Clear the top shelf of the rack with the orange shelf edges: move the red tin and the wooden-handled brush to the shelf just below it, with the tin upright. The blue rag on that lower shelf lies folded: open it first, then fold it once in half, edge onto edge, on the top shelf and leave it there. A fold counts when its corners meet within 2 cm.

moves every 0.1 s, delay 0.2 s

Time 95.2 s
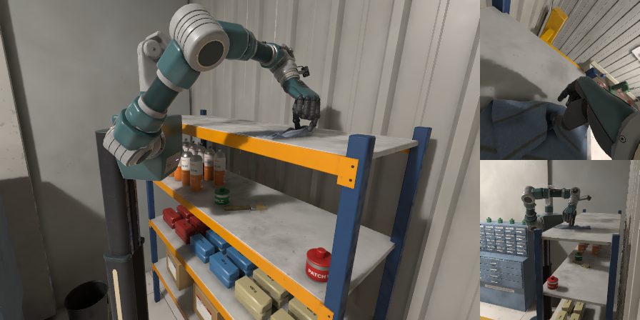C513 R548514421500600500556500417017t515524624i515570625m507543574r490540566l478539559e477467381

R497478503500496500500t500498500i500502500
R493476506501491499500
R490481508501486499500t500497500i500503500
R489488509501483499500e489497487
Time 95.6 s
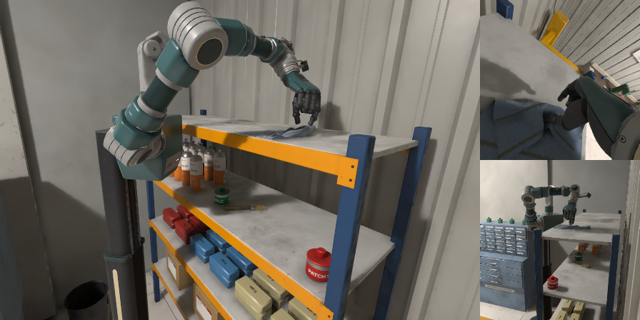C513 R547507422500600501562500422019t515523624i515571625m507544574r490540566l478539559e475466380

R490494510501482498500t500497500i500503500
R490498510501481498500
R490500510501481499500t500497500i500502500
R490500510501482499500t500497500i500502500
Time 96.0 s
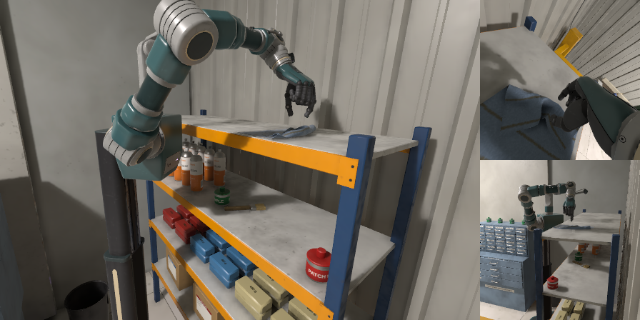C513 R543504425502600502580500440023t515520624i515574625m507544574r490540566l478539559e471465374

R490500510501482499500t500497500i500502500
R489500510502482500500t500497500i500503500
R489499510502482500500e495507485
R490499510502482500500t500497500i500503500
